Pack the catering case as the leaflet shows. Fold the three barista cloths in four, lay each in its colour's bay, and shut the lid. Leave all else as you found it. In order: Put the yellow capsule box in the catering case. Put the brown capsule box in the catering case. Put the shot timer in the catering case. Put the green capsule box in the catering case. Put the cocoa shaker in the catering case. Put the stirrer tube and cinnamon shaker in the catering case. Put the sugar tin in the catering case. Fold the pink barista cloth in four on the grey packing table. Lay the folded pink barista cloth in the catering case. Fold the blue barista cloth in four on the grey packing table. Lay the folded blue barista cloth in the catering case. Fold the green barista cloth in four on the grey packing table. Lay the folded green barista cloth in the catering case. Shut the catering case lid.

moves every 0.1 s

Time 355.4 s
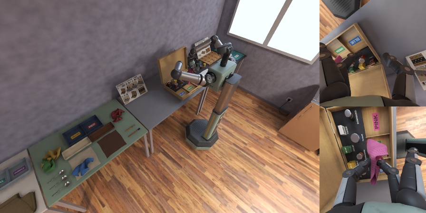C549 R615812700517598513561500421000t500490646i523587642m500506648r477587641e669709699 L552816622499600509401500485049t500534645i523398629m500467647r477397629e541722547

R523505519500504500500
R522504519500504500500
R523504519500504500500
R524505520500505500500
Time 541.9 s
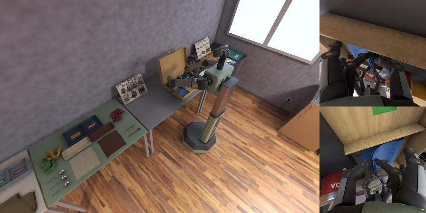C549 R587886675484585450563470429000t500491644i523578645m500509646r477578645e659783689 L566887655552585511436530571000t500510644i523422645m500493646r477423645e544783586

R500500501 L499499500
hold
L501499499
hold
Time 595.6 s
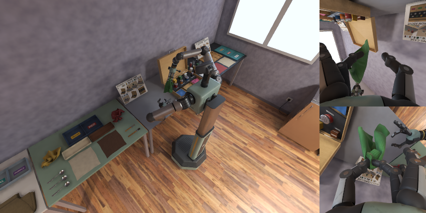C549 R533781611479598504483500401000t500488644i523577645m500504642r477578645e621702620 L509849580500506600400494500043t500531645i523397629m500471647r477398629e481791465

L514510514515492500500
L513509513515492500500t500501500
L514508513515492499500
L514508513514492499500e545542517
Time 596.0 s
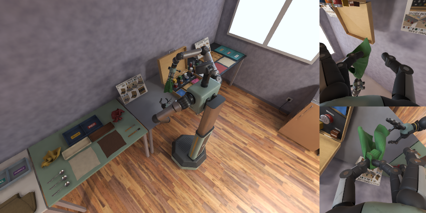C549 R533781612479598504483500401000t500488644i523577645m500504642r477578645e621702620 L514853586488484598401496487043t500531645i523397629m500470647r477398629e494810475

L512507511513493499500e546537512
L510507508511494499500e543531510
L508505507508496500500e533522508
L505504504505497500500e524514506
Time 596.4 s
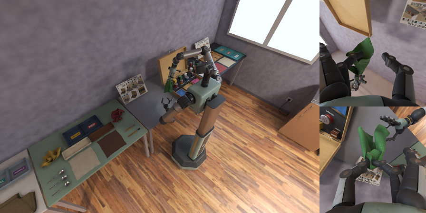C549 R533781612479598504483500401000t500488644i523577645m500504642r477578645e621702621 L518856591480468593402500479044t500532645i523397629m500470647r477398629e512824480

L502502502e513507504
L501500500
hold
hold
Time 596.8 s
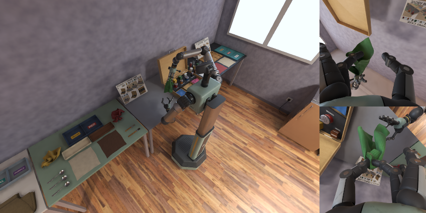C549 R533781612479598504483500401000t500488644i523577645m500504642r477578645e621702621 L518856591479466592403500477044t500532645i523397629m500470647r477398629e515826480

hold
hold
hold
hold
L499499504501503500500
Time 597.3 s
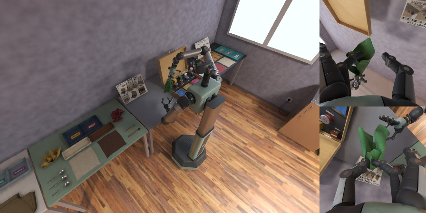C549 R533781612479598504483500401000t500488644i523577645m500504642r477578645e621702621 L518856591479466592403500478044t500532645i523397629m500470647r477398629e515825480

L498500510501507500500e500500505
L498501516502511500500e502500508
L497502519503513500500
L496501521503514500500
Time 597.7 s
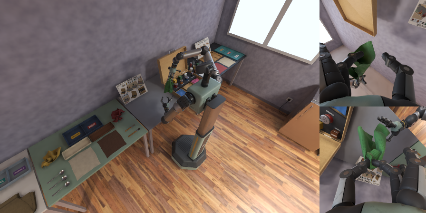C549 R533781612479598504483500401000t500488644i523577645m500504642r477578645e621702621 L517857598492463593400501492044t500532645i523397629m500470647r477398629e516825484

L495501521503515500500
L494501521503515500500
L494501522503515500500
L495502522502515500500
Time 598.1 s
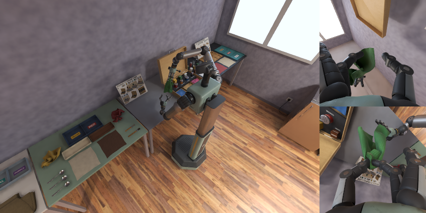C549 R533781612479598504483500401000t500488644i523577645m500504642r477578645e621702621 L514858607513458590401500515044t500532645i523397629m500470647r477398629e524826498

L498504520501515500500
L500501516502514500500
L500494513503512500500
L502485507501508500500e495492513
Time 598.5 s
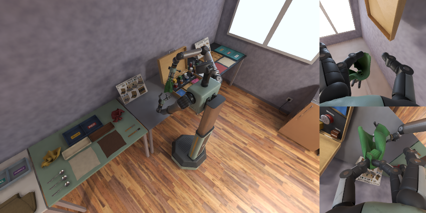C549 R533781612479598504483500401000t500488644i523577645m500504642r477578645e621701621 L514858615531455584406500535044t500532645i523397629m500470647r477398629e529822515

L505477502e494500496
L506476497e492503489
L507477496e490501491
L506481497e488499492
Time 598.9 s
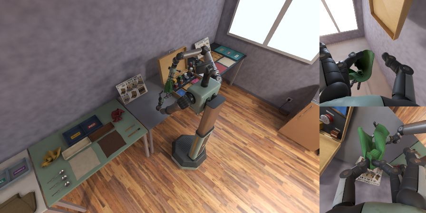C549 R533781611479598504483500401000t500488644i523577645m500504642r477578645e622702621 L516849616534456583407500538044t500532645i523397629m500470647r477398629e526822512

L505487497e489498493
L503492497501500499500e494499496
hold
L502498498
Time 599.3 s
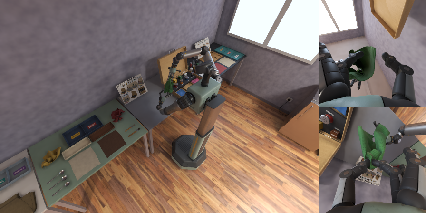C549 R533781612479598504483500401000t500488644i523577645m500504642r477578645e621702621 L517846615533455583407501538044t500532645i523397629m500470647r477398629e522822510

hold
hold
hold
L501498499
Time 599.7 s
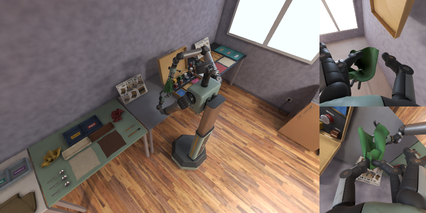C549 R533781612479598504483500401000t500488644i523577645m500504642r477578645e621702621 L517846615533455583407501538044t500532645i523397629m500470647r477398629e522822510

L501497499
hold
hold
hold
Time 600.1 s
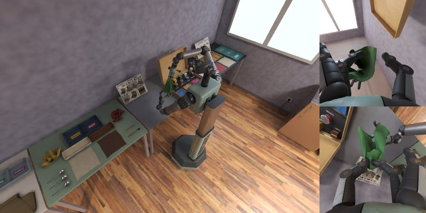C549 R533781612479598504483500401000t500488644i523577645m500504642r477578645e621702621 L517846615533455583407501538044t500532645i523397629m500470647r477398629e522821510

hold
hold
hold
hold
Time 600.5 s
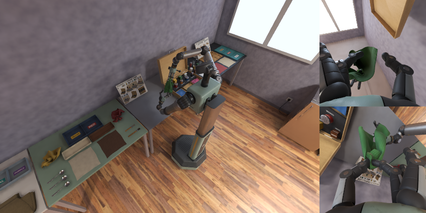C549 R533781612479598504483500401000t500488644i523577645m500504642r477578645e621702621 L517846615533455583407501538044t500532645i523397629m500470647r477398629e522821510

hold
hold
hold
hold
